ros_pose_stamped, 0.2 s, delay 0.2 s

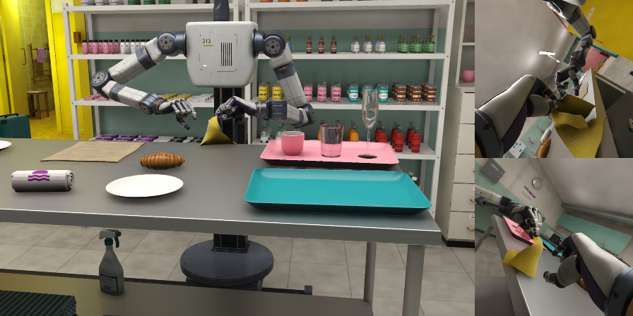R 374 -61 986, 39 63 -67, 35 57 74, 25, tips 15 19 124, 15 75 126, 7 43 74, -10 41 66, -22 39 59. L 361 51 999, 41 -75 -52, 17 62 -77, 0, tips 16 -50 123, 15 -63 124, 7 -45 62, -10 -43 56, -22 -41 51. Base. Camera 2134 417 1288, -96 -16 -24, -17 99 -1
right_pose: {position: {x: 0.3737, y: -0.0612, z: 0.9864}, orientation: {x: 0.251, y: 0.878, z: 0.392, w: 0.112}}
right_gripper: {position: 0.0247}
right_thumb: {thumb_x: 0.0151, thumb_y: 0.0191, thumb_z: 0.1244}
right_index: {index_x: 0.0153, index_y: 0.0746, index_z: 0.1257}
right_middle: {middle_x: 0.0067, middle_y: 0.0431, middle_z: 0.0739}
right_ring: {ring_x: -0.0099, ring_y: 0.0405, ring_z: 0.0662}
right_little: {little_x: -0.0217, little_y: 0.0392, little_z: 0.0593}
left_pose: {position: {x: 0.3611, y: 0.0514, z: 0.9993}, orientation: {x: -0.016, y: 0.872, z: -0.435, w: 0.224}}
left_gripper: {position: 0.0000}
left_thumb: {thumb_x: 0.0159, thumb_y: -0.0497, thumb_z: 0.1230}
left_index: {index_x: 0.0153, index_y: -0.0631, index_z: 0.1244}
left_middle: {middle_x: 0.0066, middle_y: -0.0449, middle_z: 0.0623}
left_ring: {ring_x: -0.0098, ring_y: -0.0426, ring_z: 0.0557}
left_little: {little_x: -0.0219, little_y: -0.0415, little_z: 0.0508}
base: {forward: 0.0000, left: 0.0000, turn_left: 0.000}

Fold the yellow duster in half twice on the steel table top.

right_gripper: {position: 0.0249}
right_thumb: {thumb_x: 0.0152, thumb_y: 0.0189, thumb_z: 0.1244}
right_index: {index_x: 0.0153, index_y: 0.0747, index_z: 0.1258}
right_middle: {middle_x: 0.0067, middle_y: 0.0431, middle_z: 0.0734}
right_ring: {ring_x: -0.0099, ring_y: 0.0405, ring_z: 0.0664}
right_little: {little_x: -0.0215, little_y: 0.0392, little_z: 0.0593}
left_pose: {position: {x: 0.3864, y: 0.0524, z: 1.0319}, orientation: {x: -0.093, y: 0.888, z: -0.412, w: 0.182}}
left_thumb: {thumb_x: 0.0198, thumb_y: -0.0802, thumb_z: 0.1050}
left_index: {index_x: 0.0207, index_y: -0.0339, index_z: 0.1106}
left_middle: {middle_x: 0.0065, middle_y: -0.0447, middle_z: 0.0631}
left_ring: {ring_x: -0.0107, ring_y: -0.0422, ring_z: 0.0558}
left_little: {little_x: -0.0212, little_y: -0.0407, little_z: 0.0516}
base: {forward: 0.0000, left: -0.0002, turn_left: 0.000}
